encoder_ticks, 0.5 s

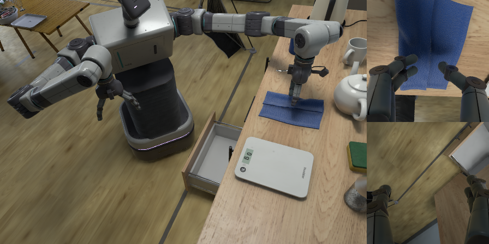R joints 119 45 -64 104 -82 116 151, 564 -171 877, 0 0 -100, 0 100 0, 126, tips 0 -75 146, 12 74 147, -12 74 147. L joints 124 50 -69 52 -100 107 -37, 776 450 859, 7 -6 -100, 78 -62 9, 35, tips 0 27 145, 12 -25 146, -12 -25 147. Torso joints 23. Camera 1327 -98 1576, -65 14 -75, 34 93 -12
3406,2563,1321,3236,1109,3363,3765,126,0,-75,146,12,74,147,-12,74,147,3454,2615,1264,2641,910,3268,1623,35,0,27,145,12,-25,146,-12,-25,147,23

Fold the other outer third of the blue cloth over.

3406,2563,1321,3236,1109,3363,3765,126,0,-75,146,12,74,147,-12,74,147,3476,2577,1270,2626,857,3280,2188,34,0,26,145,12,-25,146,-12,-26,147,23
